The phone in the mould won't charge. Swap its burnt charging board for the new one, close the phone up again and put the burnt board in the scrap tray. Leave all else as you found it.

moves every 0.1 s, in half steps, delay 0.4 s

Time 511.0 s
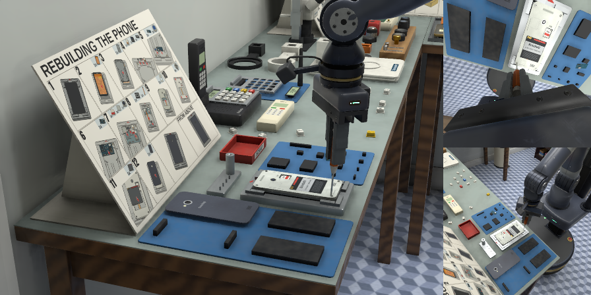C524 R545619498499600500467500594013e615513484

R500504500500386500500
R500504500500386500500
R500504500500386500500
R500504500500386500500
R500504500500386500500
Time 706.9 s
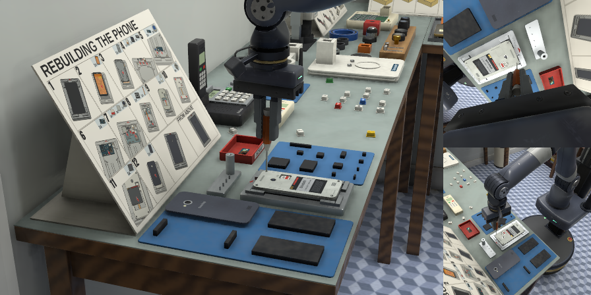C524 R520619523499600501417499555014e592524496

R502506500500614500500
R502506500498612500500
R502506500498614500500
R502506500500614500500
R502506500500612500500
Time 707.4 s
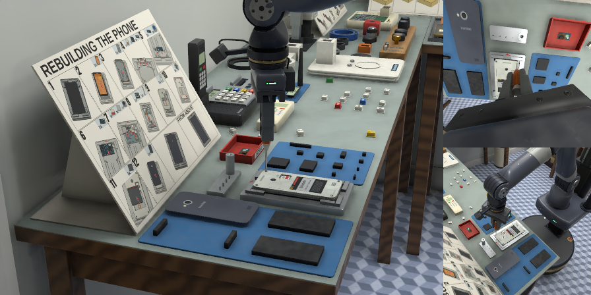C524 R520619523500600501507499600014e591524496

R502506500500612500500
R502506502498614500500
R502506502498612500500
R502506502500612500500
R502506500500612498500
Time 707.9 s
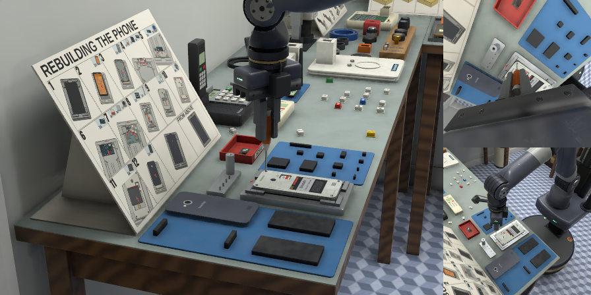C524 R519619523500600501590500544014e591524496

R502506500500612500500
R502506500500612500500
R502506500500612500500
R502506500498610500500
R502506500498604500500
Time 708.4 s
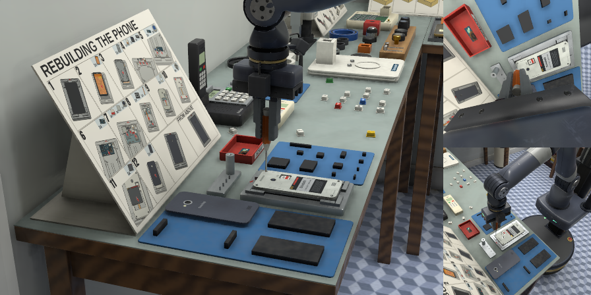C524 R519619523500600500583500444014e591524496

R502506502500566500500
hold
R502506500500504500500
hold
hold
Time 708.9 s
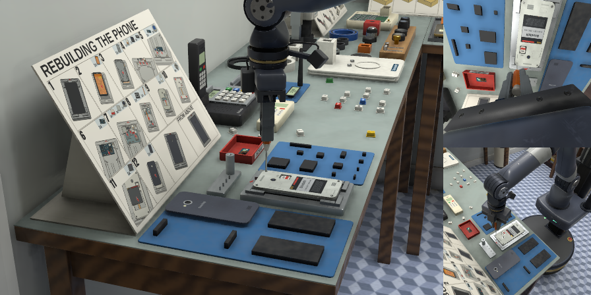C524 R519619523499600500495500400014e592524496

R502500500
R502494502500490498500
R502494502500452498500
R500496500500412500500
R500498500500392502500
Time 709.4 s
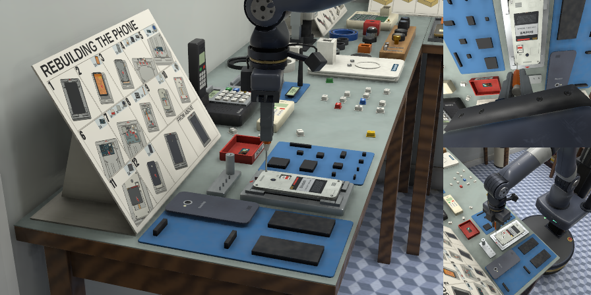C524 R519619523499600500484500401014e592524496

R502496500500390502500
R502496500500388500500
R502498500500390500500
R502500500500390500500
R502498502500390500500
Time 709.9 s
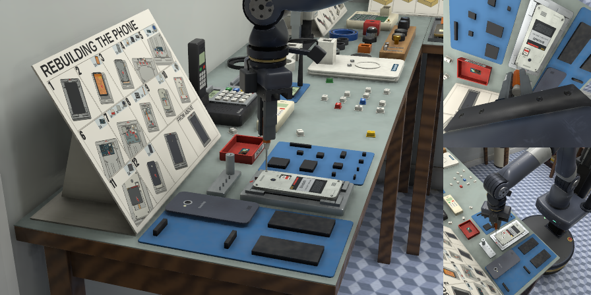C524 R519618523500600500538500408014e592524496

R502498500500388500500
R502500500500388500500
R502500500500390500500
R502498500500390500500
R500498500500390500500
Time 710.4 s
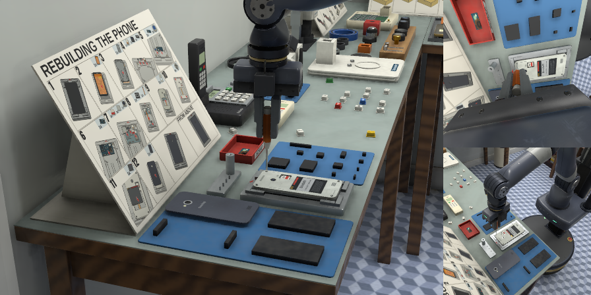C524 R520618523500600500599500487014e592524496

R500498500500390500500
R500500500500388500500
R502498502500388500500
R502498502500388500500
R502500500500390502500
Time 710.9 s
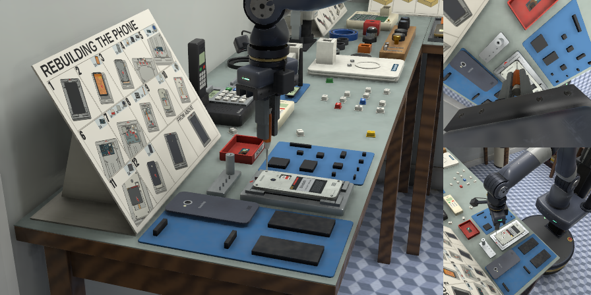C524 R520618523500600500561500579014e592524496

R500500500500390502500
R502498500502390500500
R502498502502388500500
R502498500500388500500
R502498500500390500500
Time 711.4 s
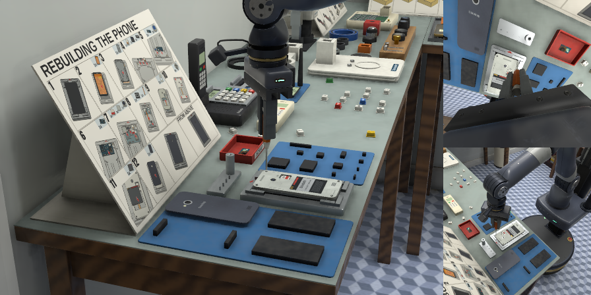C524 R520618523500600500462500592014e592524496

R502498500500390500500
R502498502500388500500
R500500502500388500500
R500500500500390500500
R502500500500396500500
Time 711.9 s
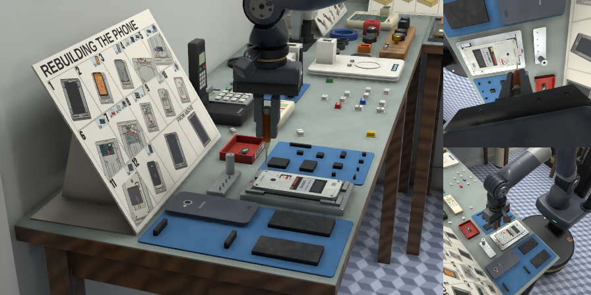C524 R520618523500600500401500514014e592524496

R502504500500436500500
R502510500500484502500
R502508500500542502500
R504506499498588500500
R502506500498610498500
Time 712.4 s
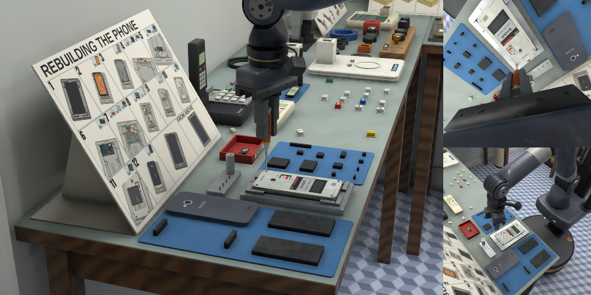C524 R519618523500600500437500422014e592524496

R502506500500614498500
R502506500500612500500
R504504499500612500500
R502504500498612500500
R502504500498612500500
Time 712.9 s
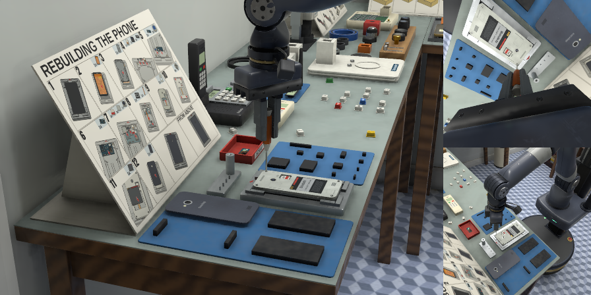C524 R520619523499600500410499457014e591524496

R502502500500614500500
R502502500500616500500
R502502500498616500500
R502502500498614500500
R502504500500614500500
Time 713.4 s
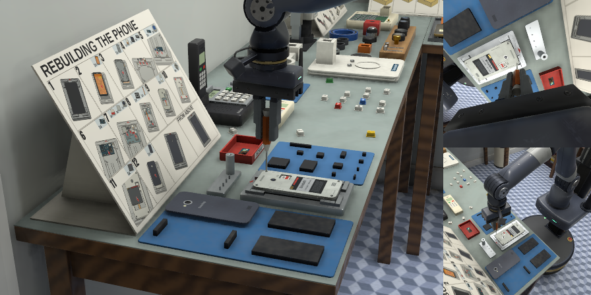C524 R520619523499600500416499555014e591524496

R502504500500614500500
R502502500498614500500
R502502502498614500500
R502502502498614500500
R502502500498614500500
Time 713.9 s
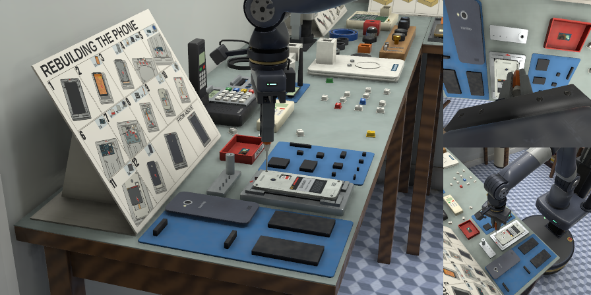C524 R520619523499600501506499600013e591524496

R502502500500614500500
R502502500500614500500
R502502500498612500500
R502502500498614500500
R502502500500614500500
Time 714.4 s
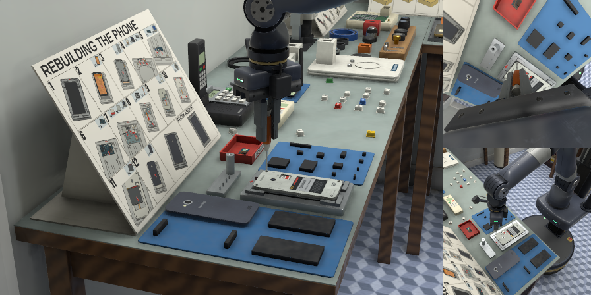C524 R520619523500600500590500545014e591524496

R502502500500614500500
R502502500500614500500
R502502502500614500500
R502502502500612500500
R502502502500604500500
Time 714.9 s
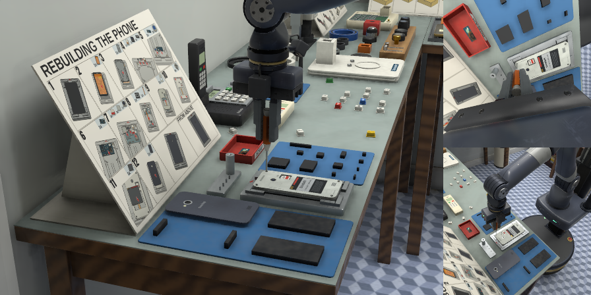C524 R520619523500600500583500444014e591524496

R502502502500568500500
hold
hold
hold
hold
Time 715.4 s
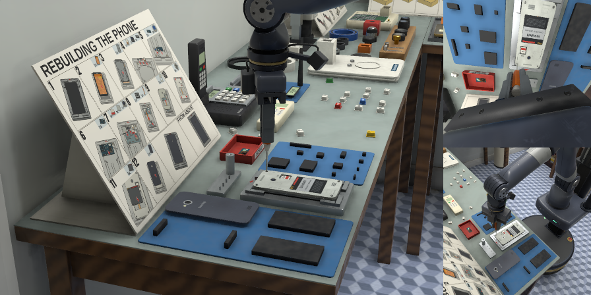C524 R520619523500600500496500400013e591524496

hold
R500500500500488500500
R500500500500470500500
R500498502500450500500
R500496502500434502500
R500496500500418502500
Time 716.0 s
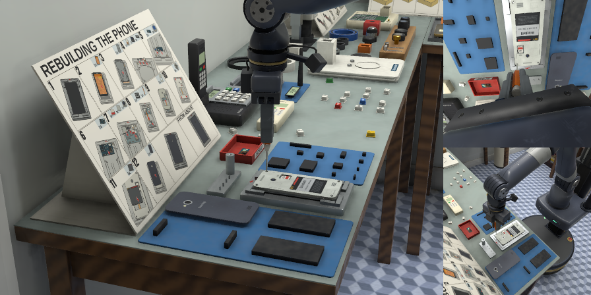C524 R520619523500600500486500401013e591524496

R502494500500408502500
R500494500500402502500
R502494500500404500500
R502496500500440500500
R502498500500476500500
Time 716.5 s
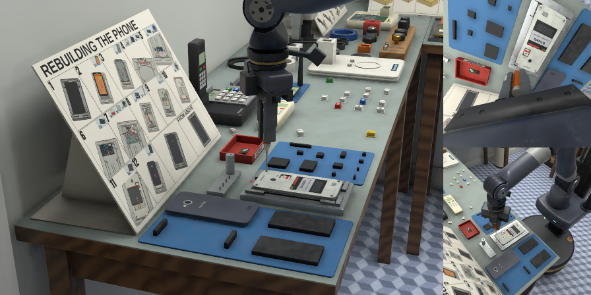C524 R520619523500600500538500408013e591524496

hold
hold
R504498499500458500500
R507496496500414500500
R515496493500398500500
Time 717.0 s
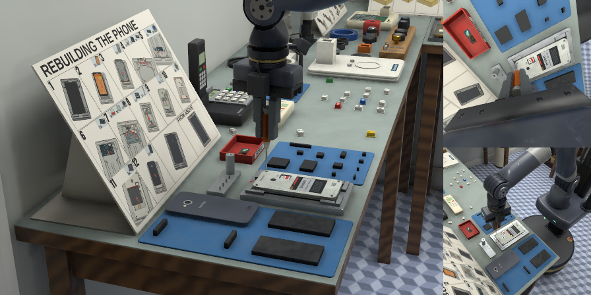C524 R519618523500600500586500449013e592524496

R521498492500398500500
R527496491500396500500
R531496490500398500500
R533496489500398500500
R537498489500396500500
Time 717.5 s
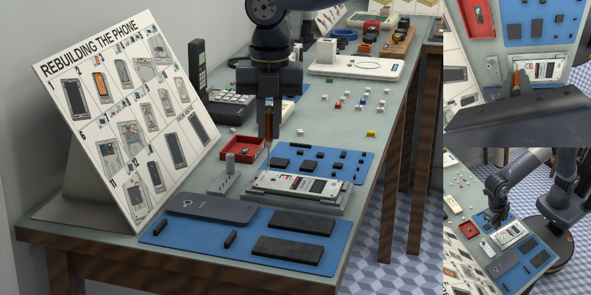C524 R521618522500600500600500497013e593523496

R540498486500396500500
R542498484500396500500
R542498484500398500500
R542500486500396500500
R540500488500396500500
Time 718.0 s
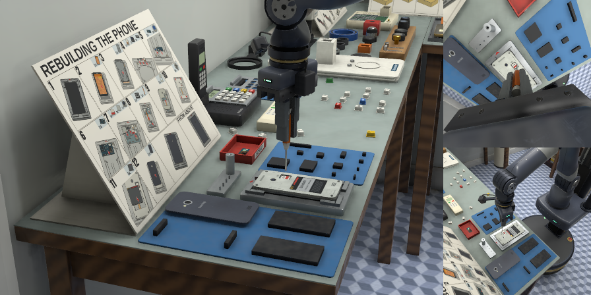C524 R529618519500600500559500581013e599520493

R540500486500396498500
R538500486502396500500
R534500487500396500500
R529498490500396500500
R525500491500396500500
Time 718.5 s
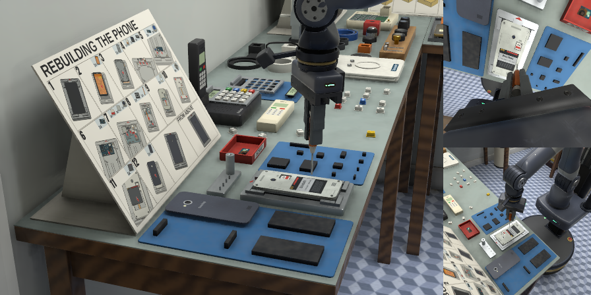C524 R540618516499600500466500594013e608516490

R521500492500396500500
R513500495500398500500
R506500499500396500500
R502500500500396500500
R500500500500396500500
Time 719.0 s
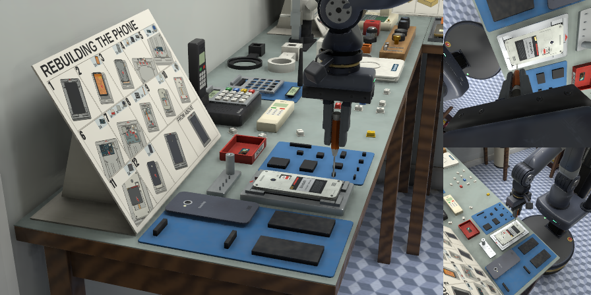C524 R549618512500600500403500524013e615513487

R502500500500402500500
R502500500500440500500
R500500500500480502500
hold
R500500502500500500500
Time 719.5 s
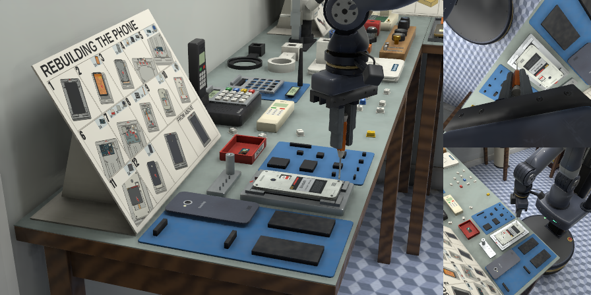C524 R550618512500600500425500434013e616513487

hold
R500504502
R500510502500508500500
R500508500500546500500
R502506500500588500500
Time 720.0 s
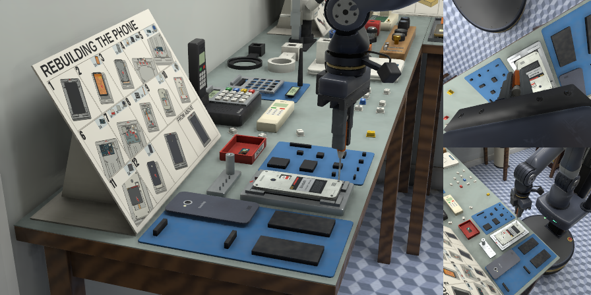C524 R550618512500600500446500416013e616513487

R502506500500608500500
R502506500500610500500
R500506500500610500500
R500504500500612500500
R500504500500612500500
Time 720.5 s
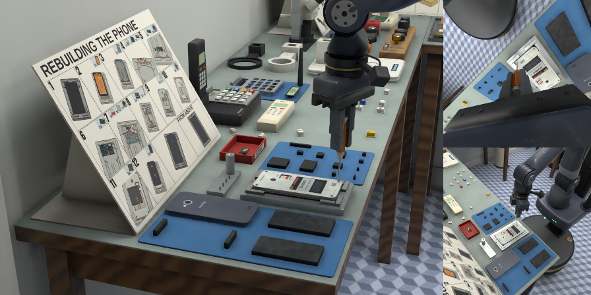C524 R550619512500600500421500439013e616513487

R500506500500612500500
R500504500500614502500
R500504500500614502500
R500504500498612500500
R500504500498612500500
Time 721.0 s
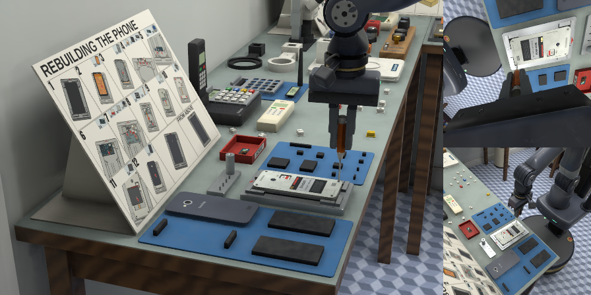C524 R550619512500600500407500537013e616513487

R500504500500612500500
R500504500500612500500
R500504502500612500500
R500504502500612502500
R500504502500612502500
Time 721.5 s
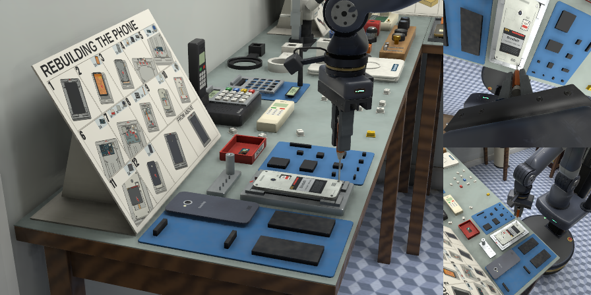C524 R550619511500600500486500599013e616513487

R500504502500612500500
R500504502500612500500
R502504502500614500500
R502504502500614500500
R502506502500612500500
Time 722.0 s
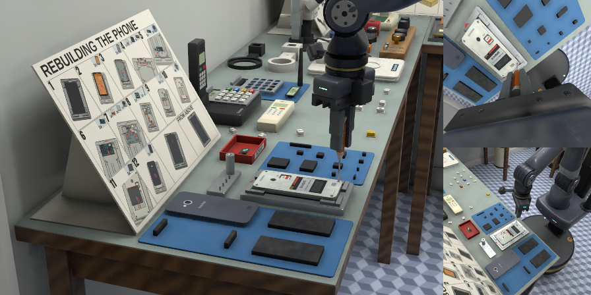C524 R550619511500600500579500562013e616513487

R502506502500610500500
R502506500500612500500
R502506500500614500500
R502506500500612498500
R502506500500612498500
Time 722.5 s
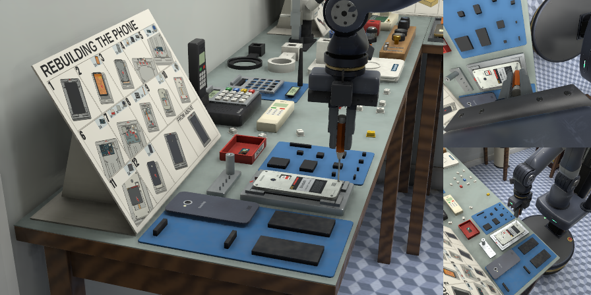C524 R550619512500600500593500463013e616513487

R502506500500606500500
R502506500500566500500
R502506500500524500500
hold
hold
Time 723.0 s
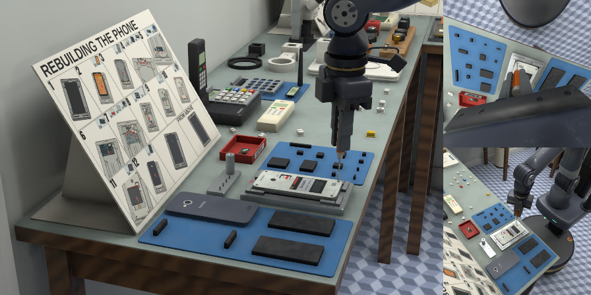C524 R550619512500600500515500401013e616513487

R502500500
R502494500500492498500
R500494500500454498500
R500496500500414500500
R502500500500392500500
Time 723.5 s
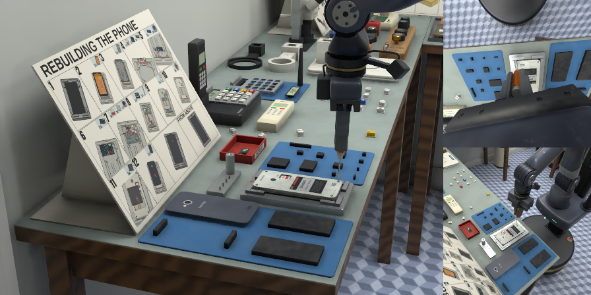C524 R550619512499600500485500401013e616513487

R502500500500390500500
R500498500500390500500
R500498500498388500500
R500500502498390500500
R500500502500390500500
